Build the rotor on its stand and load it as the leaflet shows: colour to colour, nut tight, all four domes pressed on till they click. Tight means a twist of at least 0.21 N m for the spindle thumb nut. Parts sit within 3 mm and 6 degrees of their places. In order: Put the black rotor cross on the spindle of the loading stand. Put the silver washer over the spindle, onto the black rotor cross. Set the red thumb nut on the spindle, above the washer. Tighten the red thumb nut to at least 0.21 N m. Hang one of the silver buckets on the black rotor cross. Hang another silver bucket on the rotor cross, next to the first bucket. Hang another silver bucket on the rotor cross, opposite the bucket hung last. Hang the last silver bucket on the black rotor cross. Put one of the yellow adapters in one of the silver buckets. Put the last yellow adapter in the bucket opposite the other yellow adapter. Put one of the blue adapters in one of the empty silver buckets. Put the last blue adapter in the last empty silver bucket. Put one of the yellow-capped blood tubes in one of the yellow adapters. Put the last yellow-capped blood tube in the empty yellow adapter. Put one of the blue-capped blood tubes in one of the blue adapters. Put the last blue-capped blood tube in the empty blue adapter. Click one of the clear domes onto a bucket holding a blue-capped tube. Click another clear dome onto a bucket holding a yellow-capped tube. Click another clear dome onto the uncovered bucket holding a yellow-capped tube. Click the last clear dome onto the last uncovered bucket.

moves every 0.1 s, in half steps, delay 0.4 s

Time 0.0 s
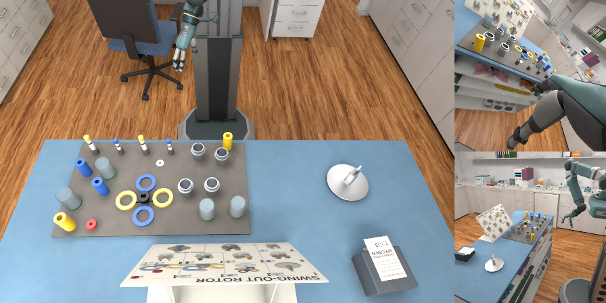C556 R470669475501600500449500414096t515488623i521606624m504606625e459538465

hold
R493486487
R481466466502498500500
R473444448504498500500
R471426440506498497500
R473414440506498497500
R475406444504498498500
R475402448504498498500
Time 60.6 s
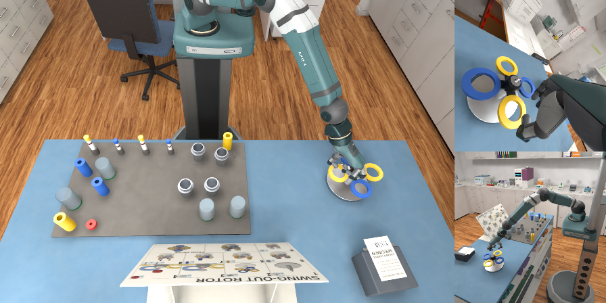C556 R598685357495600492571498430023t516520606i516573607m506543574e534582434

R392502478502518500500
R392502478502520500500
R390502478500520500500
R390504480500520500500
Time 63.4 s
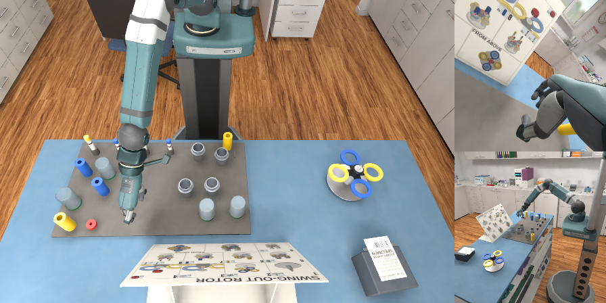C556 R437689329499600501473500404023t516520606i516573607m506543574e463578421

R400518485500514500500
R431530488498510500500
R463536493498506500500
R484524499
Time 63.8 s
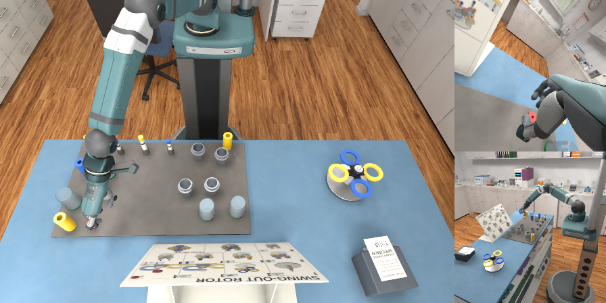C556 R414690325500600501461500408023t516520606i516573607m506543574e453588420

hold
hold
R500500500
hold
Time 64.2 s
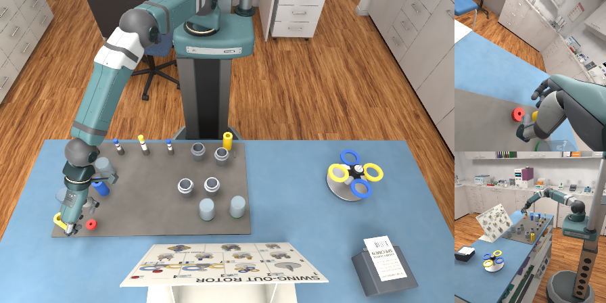C556 R402697323501600501455501411023t516520606i516573607m506543574e446601419

Rt501498504i499503506
Rt502491513i498513515
Rt501479517i499525516
R502500500t500472511i500526508
Rt500478504
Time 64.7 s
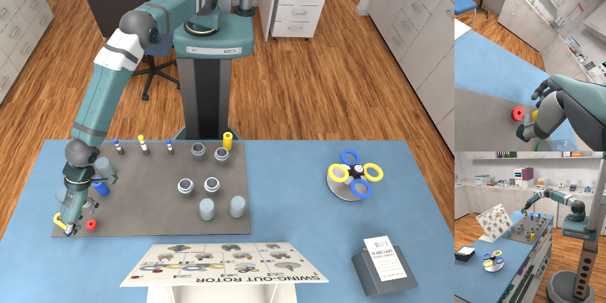C556 R401697323500600500455500411023t516520607i516574608m506543574e446602419

Rt498488500i501506499
hold
hold
Rt499509501i500495502
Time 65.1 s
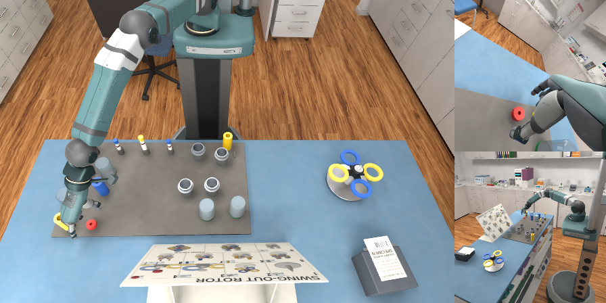C556 R401697323500600500455500411063t517495624i515603624m506543574e446602419

Rt499516501i499489501
Ri500489501
Rt500511500i500488500
Rt500512500i500488500
Rt500513500i500488500
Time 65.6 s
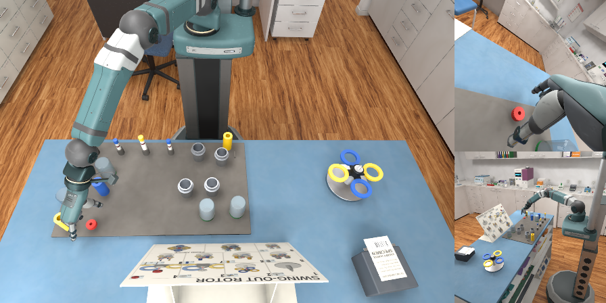C556 R401697323500600500455500411064t515494624i515602625m506543574e446602419

Rt500505500i500489500
Rt500503500i500495500
Rt500502500i500496500
hold
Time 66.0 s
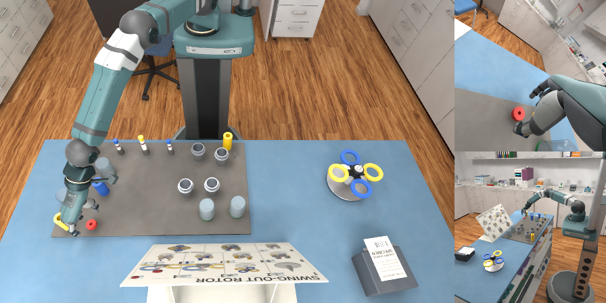C556 R401697323500600500455500411039t515510625i515585625m506543574e446602419

Rt500501500i500497500
Rt501505499i501493499m500500497
Rt500502500i500498500m500501500
Rt500500501i500502500m500500501
R500504500t500498500
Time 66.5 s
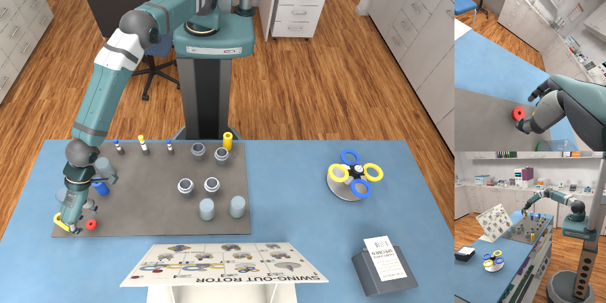C556 R401697323500600500455500411029t515516624i515577625m506543574e446602419

R500518500t500499500
R500532500
R500538502
R500534500
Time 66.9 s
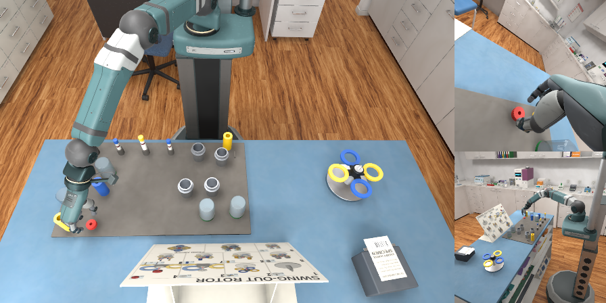C556 R401697323500600500455500411027t515518625i515575625m506544574e446602419

R500520500
R500506500
hold
hold
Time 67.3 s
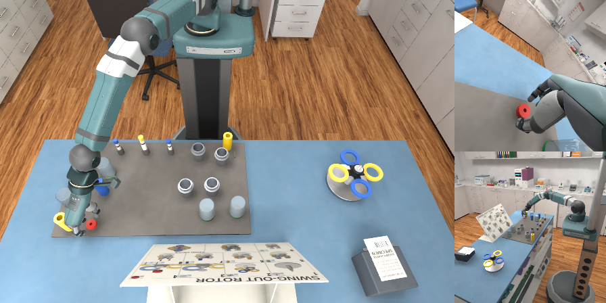C556 R401704323500600500455500411028t515517624i515576625m506543574e446606419

Rt500507500i500495500
Rt500513500i500489500
Rt500512500i500489500
Rt500502500i500498500
Rt501505498i501495498m500500498
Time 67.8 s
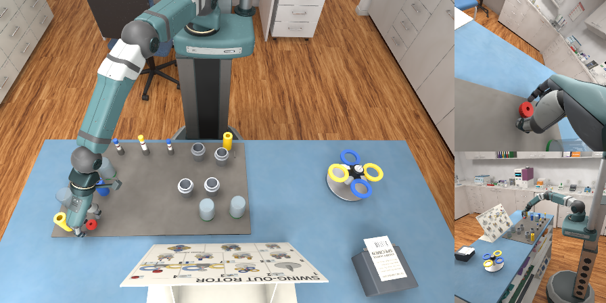C556 R401705323500600500455500411027t515517624i515576625m506543574e446609418

Rt501510497i501490497m500500497
Rt501512497i501488497m500500497
R500498500m500500497
R500494500t501512497m500500497
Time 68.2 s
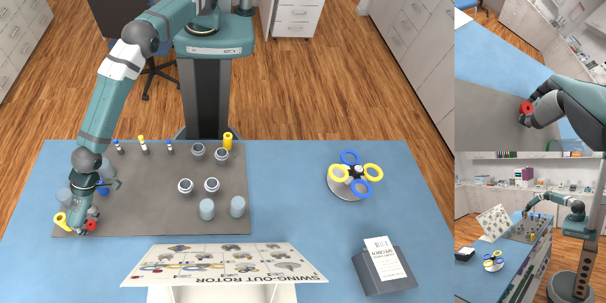C556 R401705323500600500455500411015t515526625i515568625m506543574e446609418

R500482500m500500497
R500468500m500500497
R500460500
R500460500m500500497
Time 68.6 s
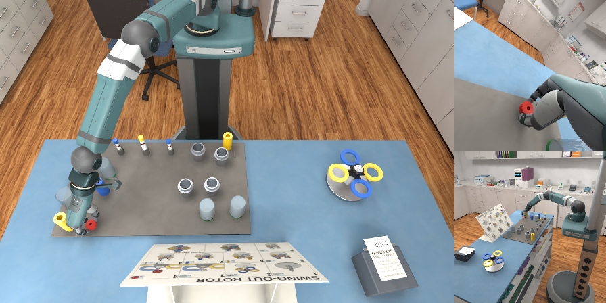C556 R401705323500600500455500411013t515527624i515566625m506543570e446609418

R500474500
Rm500500497
hold
hold
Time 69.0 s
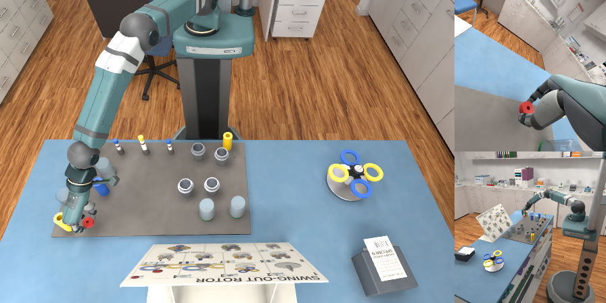C556 R401698323500600500455500411012t515528624i515567625m507543567e446604419

R516476503500498500500t500512497m500501499
R539454507500496500500
R568454514500492500500
R590468518500488500500
R602478519502486500500
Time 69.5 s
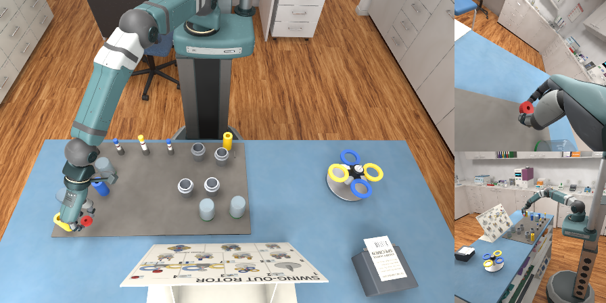C556 R401696323500600500455500411012t515528624i515567625m507544564e446601419

R606486521502484500500
R608490520500484500500
R608492520500484500500
R608492518502484498500
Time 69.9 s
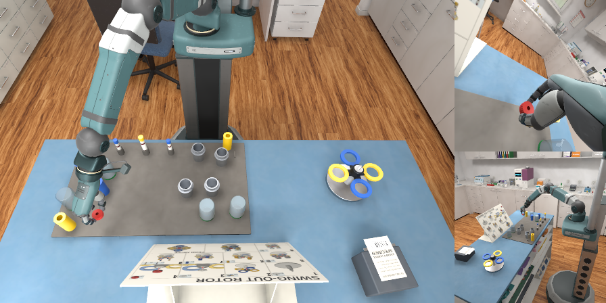C556 R415688325500600500460500408013t515528624i515567625m507544563e452587421

R610492518502484498500
R610492520502482500500
R610492520500482500500
R610494520500482498500
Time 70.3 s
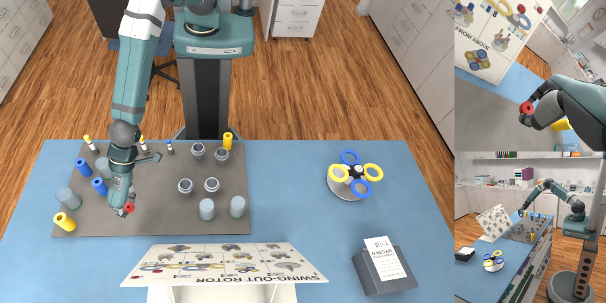C556 R437685330499600499471499404013t515528624i515567625m507544563e462576423

R610494518502482498500
R608492518502482500500
R608492520500480500500
R610492520500480500500
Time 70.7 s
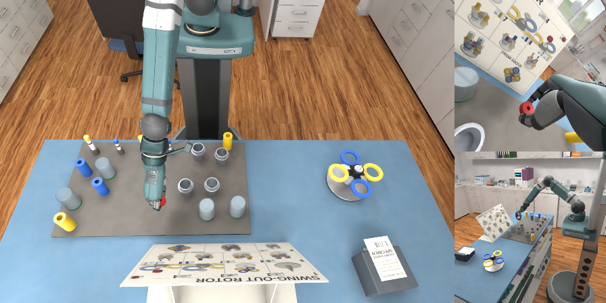C556 R460684334499600500484500401013t515528624i515567625m507544563e472569425

R610492520502480500500
R610494520502480498500
R610492520500480498500
R610492522500480498500
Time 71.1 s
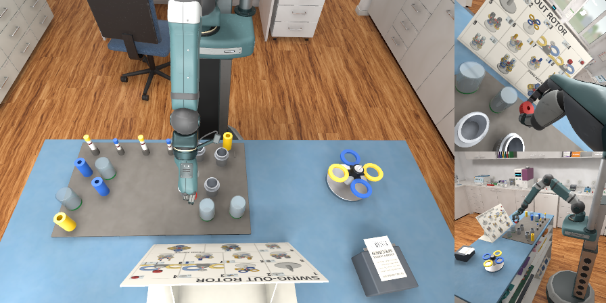C556 R483682338499600500498500400013t515528624i515567625m507544563e482565427

R610492522500480500500
R610492520500480500500
R610492520500480500500
R610494522502480500500
